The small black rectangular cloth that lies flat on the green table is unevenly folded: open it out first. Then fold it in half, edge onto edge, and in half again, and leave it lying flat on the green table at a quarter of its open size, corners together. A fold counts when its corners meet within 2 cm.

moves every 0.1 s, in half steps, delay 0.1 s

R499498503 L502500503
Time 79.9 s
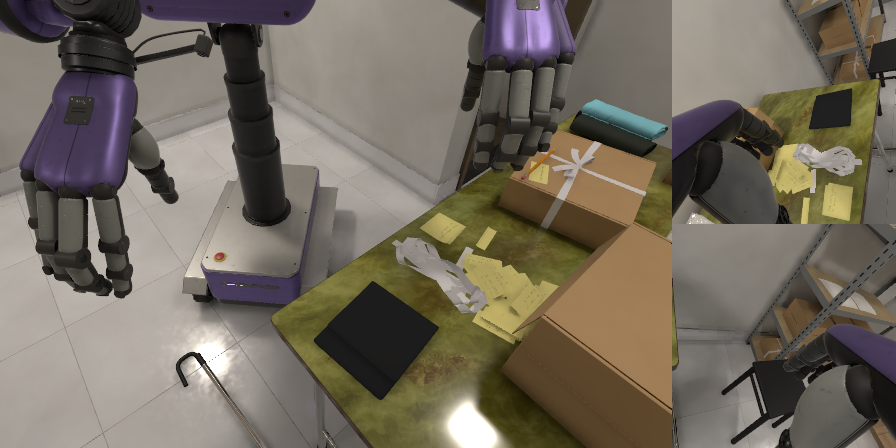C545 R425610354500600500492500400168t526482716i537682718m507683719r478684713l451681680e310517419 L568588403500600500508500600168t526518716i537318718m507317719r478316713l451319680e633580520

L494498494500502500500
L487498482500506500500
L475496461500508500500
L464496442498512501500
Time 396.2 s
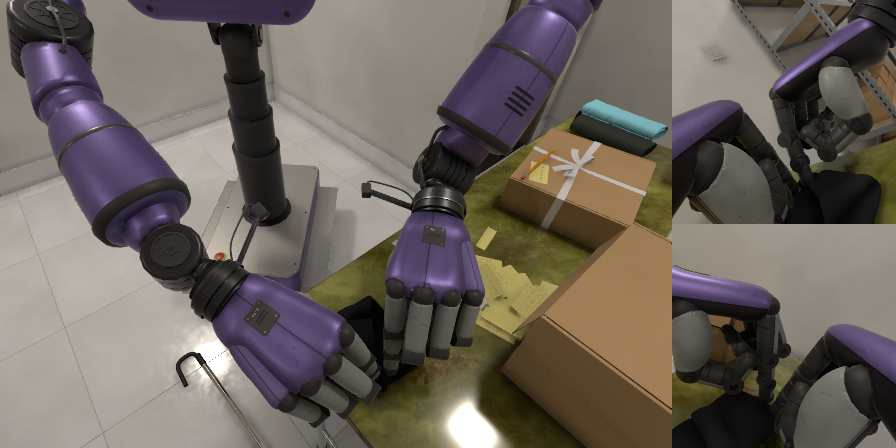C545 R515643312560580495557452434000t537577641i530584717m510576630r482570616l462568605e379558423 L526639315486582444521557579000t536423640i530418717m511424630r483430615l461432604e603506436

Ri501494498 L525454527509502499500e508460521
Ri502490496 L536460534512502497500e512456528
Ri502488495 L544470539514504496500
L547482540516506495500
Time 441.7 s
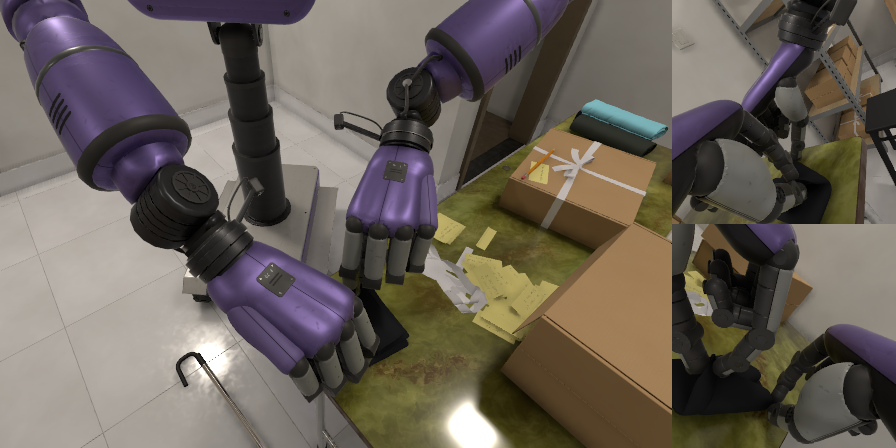C545 R503642315524596486583472452000t532578716i538605715m510576630r483570616l462568605e385528422 L515633347491594467525534591000t538430717i538401715m511424630r483430615l462432604e619508454

Rt498493501i499489496
R496504505t498492500i499489496
Ri499490496
Rt499496499i499490495
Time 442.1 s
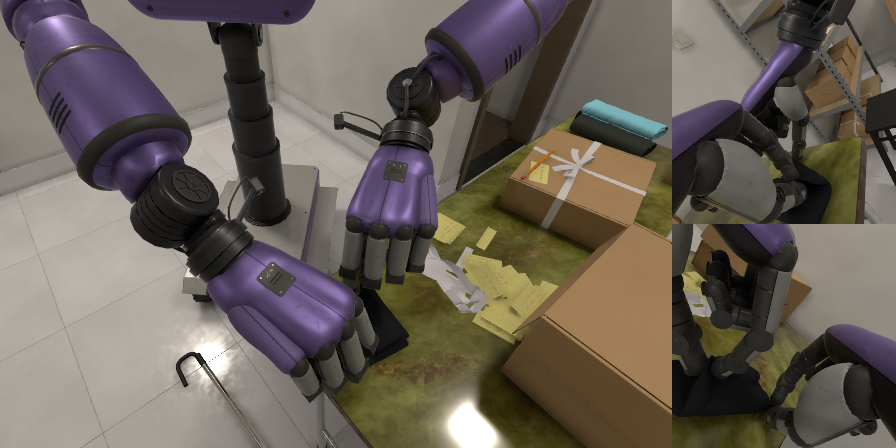C545 R504641315524596486583472452000t531572716i538599713m510576630r483570616l462568605e385528422 L514633347491594467525534591000t538430717i538401715m511424630r483430615l462432604e619508454

Rt500501500i499490496
Rt500505500i499490495
Rt500504501i499490495
Rt500504501
Rt500505501i499490495
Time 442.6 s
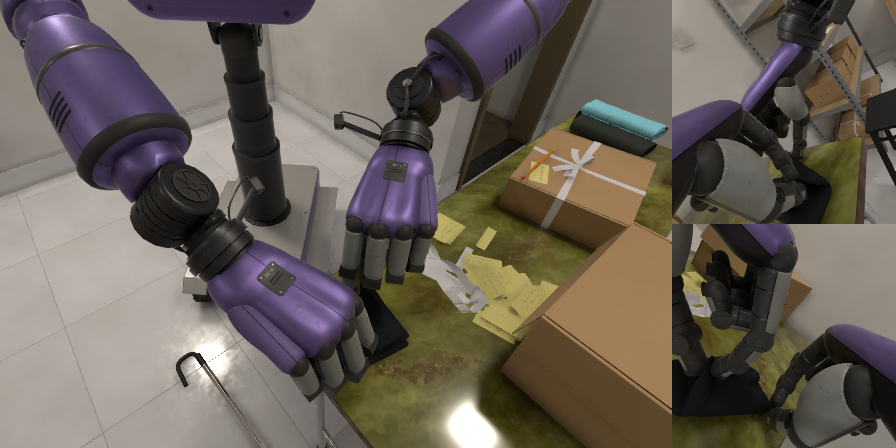C545 R504641315524596486583472452000t530571717i538595711m510576630r483570616l462568605e385528422 L514633347491594467525535590000t538430717i538401715m511424630r483430615l462432604e619508454

Rt500508499i499490495
Rt501509498i499490495
Rt501510495i499490495
Rt501506496
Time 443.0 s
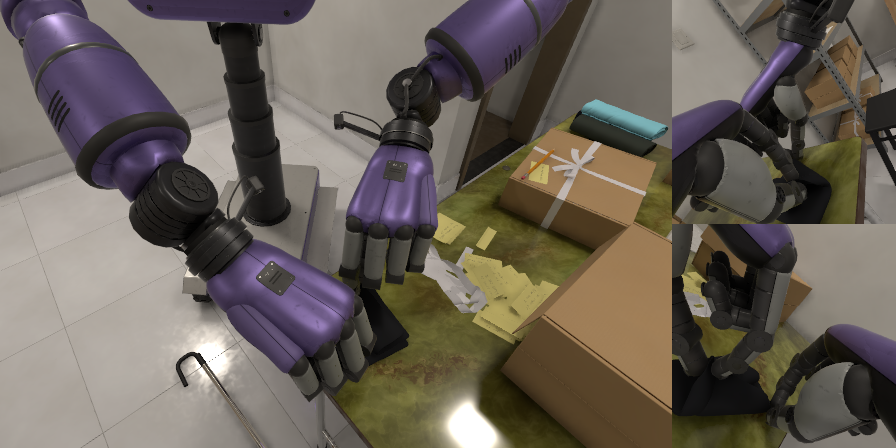C545 R503641315524596486583472452000t530573718i537590708m510576630r483570616l462568605e385527422 L514633347491594467525535590000t538430717i538401715m511424630r483430615l462432604e619508454

R498506504t502504497
R499500503499500498500t506503498i499490495
R502494503500500496500t507503499i499490495
R503488505500500493500t507504499i499490494
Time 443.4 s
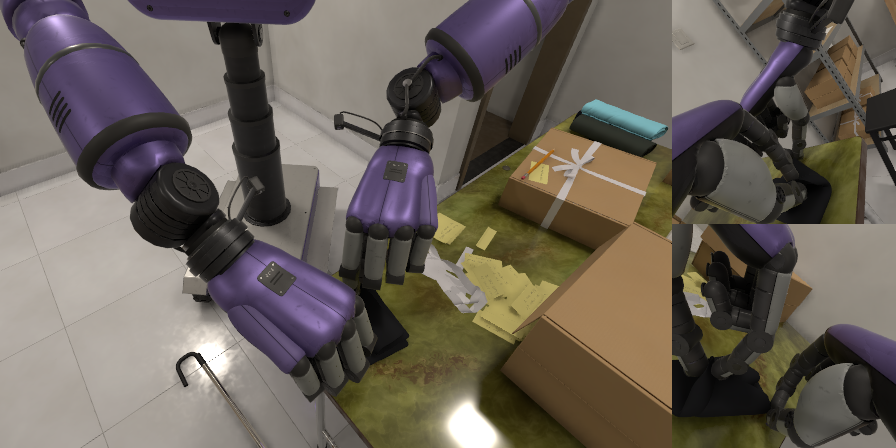C545 R504641315524596486583472452000t530571717i537588707m510576630r483570616l462568605e385528422 L515633347491594467525534591000t538430717i538401715m511424630r483430615l462432604e619508454

R505480504501502490500
R506478506502502487500i499490495
R508480509502502487500t506506499i499490495
R508486509504502486500
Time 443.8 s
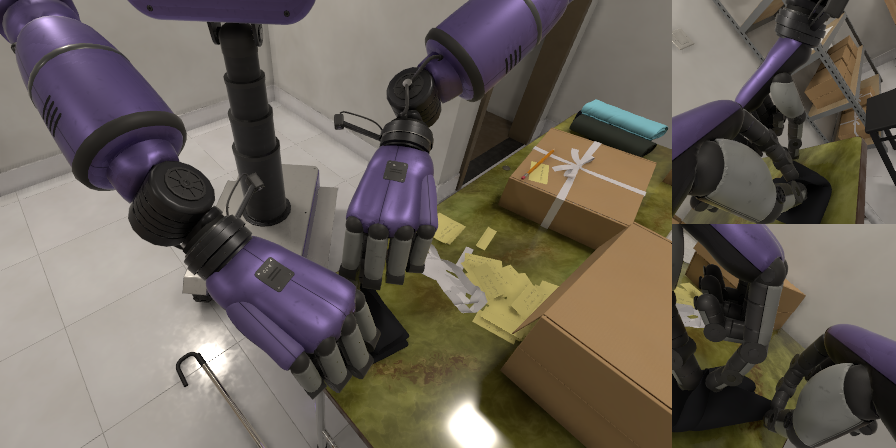C545 R506637315530594486581467452000t532568718i537586706m510576630r483570616l462568605e381528421 L514633347491594467525535590000t538430717i538401715m511424630r483430615l462432604e619508454

R510486508505502488500
Ri499491494
hold
Ri499491494
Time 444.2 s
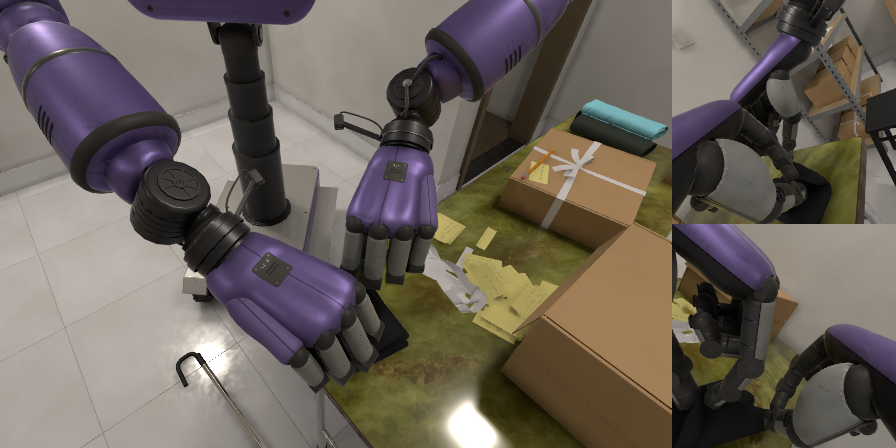C545 R508635316536593487578463450000t533567718i537585705m510576630r483570616l462568605e377529419 L515633347491594467525534591000t538430717i538401715m511424630r483430615l462432604e619508454

R498498504500500500500i499491494 L499498503
R499496505499500498500
R502494508501500495500
R501498506501500495500
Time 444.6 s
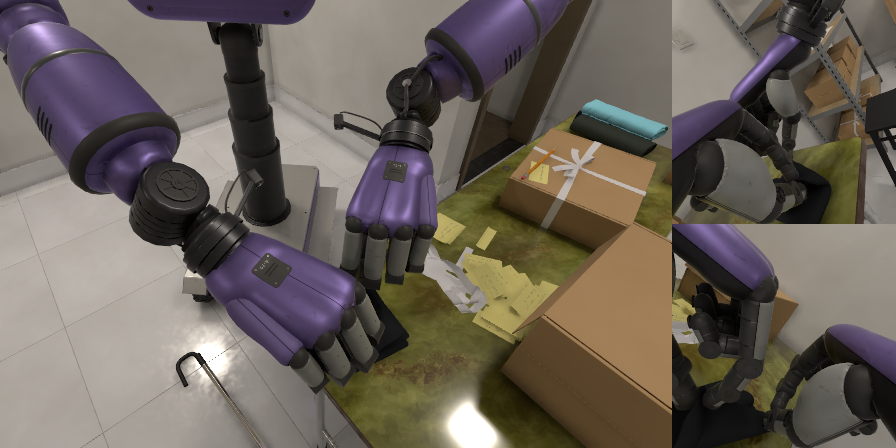C545 R508634316536592488578463450000t534567718i536584705m510576630r483570616l462568605e377530419 L514633347491594467525534591000t538430717i538401715m511424630r483430615l462432604e619508454

Ri499491494 L501498502
hold
hold
Ri500491494
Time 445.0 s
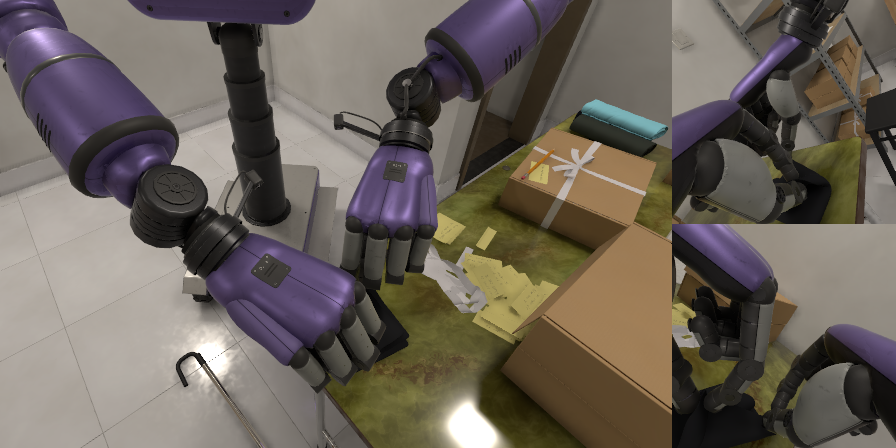C545 R509634316538592488577461450000t534566719i535584704m510576630r483570616l462568605e376531419 L514633347491594467525534591000t538430717i538401715m511424630r483430615l462432604e619508454

hold
Rt503501500i501502503
Ri501510505
Ri500510505
Ri500510505
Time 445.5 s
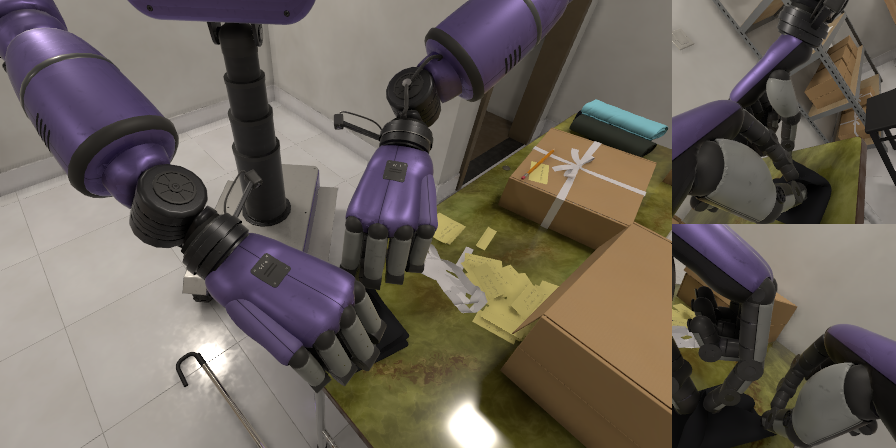C545 R509634316539592488577461450000t536566719i536590707m510576630r483570616l462568605e376531419 L514633347491594467525534591000t538430717i538401715m511424630r483430615l462432604e619508454

Ri500510504
Ri500511504
Ri500511504
Ri500511504
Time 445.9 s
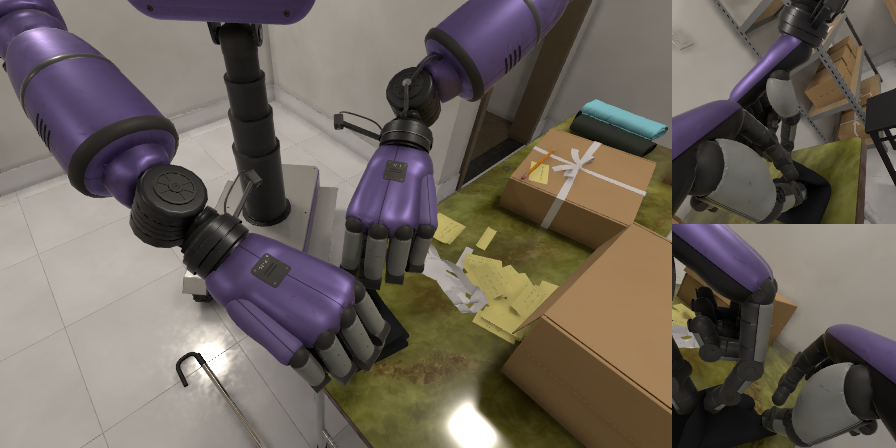C545 R509634316539592488577461450000t537567719i536603713m510576630r483570616l462568605e376531419 L514633347491594467525534591000t538430717i538401715m511424630r483430615l462432604e619508454

Ri500511503
Ri500511503
Ri501511503
Ri501509502
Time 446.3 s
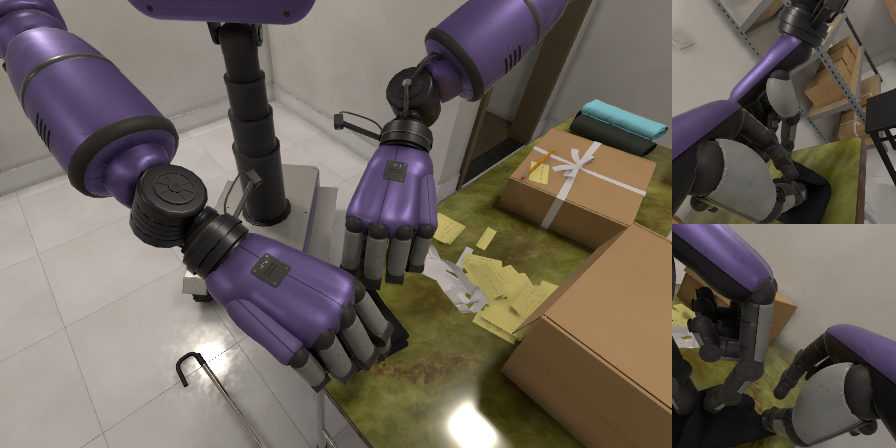C545 R509634316539592488577461450004t537567719i536617717m510576630r483570616l462568605e376531419 L514633347491594467525534591000t538430717i538401715m511424630r483430615l462432604e619508454

Ri501507502
R495498503i500503501
R489496504
R483496503499500503500
